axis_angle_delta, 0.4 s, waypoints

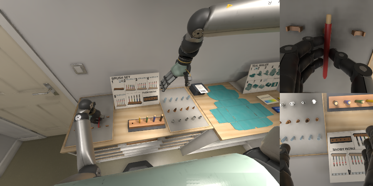R 494 -267 377, 0 0 -100, 0 100 0, 126, tips 0 -75 145, 23 74 147, 0 74 147, -23 74 147. L 516 267 46, 8 0 -100, 1 -100 0, 5, tips 0 12 145, 23 -11 146, 0 -11 146, -23 -10 147. Base. Head -8 48. Camera 134 -12 751, 66 -9 -75, -14 -99 0

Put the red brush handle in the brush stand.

right position: 0.0 0.0 0.0; rotation: -0.10 -0.99 0.04 0.1
left position: 1.5 -0.6 3.5; rotation: -0.03 -0.99 -0.15 24.1; gripper: 0.0; thumb: 0.0 -1.0 -0.4; index: 0.0 0.5 -0.2; middle: 0.0 0.5 -0.2; ring: 0.0 0.7 -0.3
base: 0.0 0.0 0.0
